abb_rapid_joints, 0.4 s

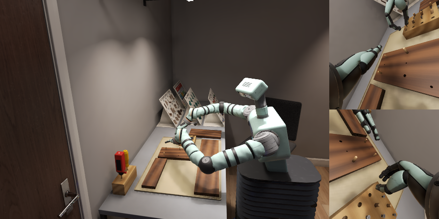R joints 73 69 -54 104 83 -71 57, 604 -218 79, 2 1 -100, 95 31 2, 17, tips 13 25 105, 20 54 105, 6 54 105. L joints 76 31 -48 84 76 -70 36, 622 -28 67, 7 -14 -99, -71 69 -15, 24, tips 46 -88 62, 22 -120 81, 3 -129 86. Torso joints 159. Base. Camera 349 1390 821, 21 -93 -31, -98 -21 -4
T_ROB_R: MoveAbsJ [72.5,68.9,-53.7,103.9,83.3,-70.8,56.6], vmax, fine, tool0;
T_ROB_R: g_MoveTo 17.1;
T_ROB_R: Set_thumb [12.8,24.5,104.5];
T_ROB_R: Set_index [20.0,54.0,105.3];
T_ROB_R: Set_middle [5.5,54.5,105.3];
T_ROB_L: MoveAbsJ [76.2,31.1,-47.7,84.3,75.8,-69.8,36.2], vmax, fine, tool0;
T_ROB_L: g_MoveTo 24.3;
T_ROB_L: Set_thumb [46.2,-87.5,62.3];
T_ROB_L: Set_index [22.1,-120.1,81.0];
T_ROB_L: Set_middle [3.3,-128.8,86.1];
Set_torso [159.5];
Set_base [0.0,0.0,0.0];

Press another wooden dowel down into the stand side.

T_ROB_R: MoveAbsJ [72.2,69.8,-54.0,103.4,82.8,-71.9,59.0], vmax, fine, tool0;
T_ROB_R: Set_thumb [12.8,24.5,104.6];
T_ROB_R: Set_index [20.1,53.3,105.7];
T_ROB_R: Set_middle [5.5,53.8,105.1];
T_ROB_L: MoveAbsJ [75.6,20.3,-53.7,84.3,51.1,-67.0,55.1], vmax, fine, tool0;
T_ROB_L: g_MoveTo 24.6;
T_ROB_L: Set_thumb [46.2,-87.6,62.3];
T_ROB_L: Set_middle [3.3,-128.5,86.2];
